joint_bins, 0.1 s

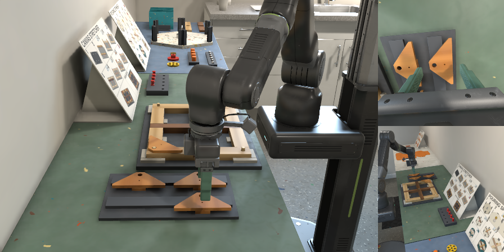R joints -61 51 66 0 64 -119, 406 499 918, 0 -1 -100, -1 100 -1, 77. Torso joints 455. Base. Camera 468 1238 1396, -3 -91 -42, -100 3 2

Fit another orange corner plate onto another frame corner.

129 130 129 128 125 127 178 128 128 128 128
